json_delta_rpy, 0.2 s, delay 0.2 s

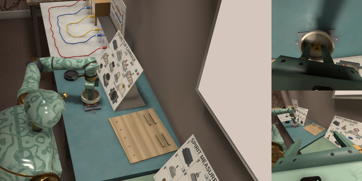R 261 -312 326, 68 70 -22, 73 -63 24, 110. L 442 458 58, 0 0 -100, 37 93 0, 36. Base. Camera 87 -950 1347, 31 69 -65, 94 -34 8

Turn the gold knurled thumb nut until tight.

{"left": {"grip": 0.00}}
